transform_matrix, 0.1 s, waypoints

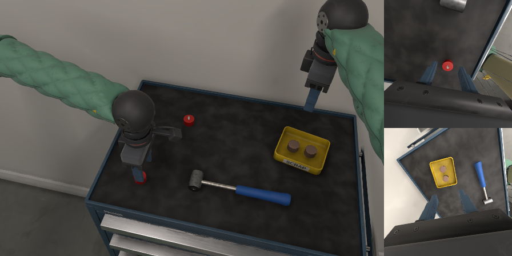R 817 -434 227, 0 0 -100, -100 8 0, 50. L 594 -91 62, -1 1 -100, -99 -14 1, 52. Camera 177 -386 817, 59 23 -77, 36 -93 0
right matrix: -0.085 -0.996 0.001 0.817 -0.996 0.085 0.000 -0.434 0.000 -0.001 -1.000 0.227; gripper: 0.050
left matrix: 0.140 -0.990 -0.008 0.594 -0.990 -0.140 0.006 -0.091 -0.007 0.008 -1.000 0.062; gripper: 0.052

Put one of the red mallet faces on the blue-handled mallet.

right matrix: -0.084 -0.996 0.000 0.817 -0.996 0.084 0.001 -0.434 -0.001 0.000 -1.000 0.226
left matrix: 0.140 -0.990 -0.009 0.590 -0.990 -0.140 0.004 -0.080 -0.006 0.008 -1.000 0.048; gripper: 0.051
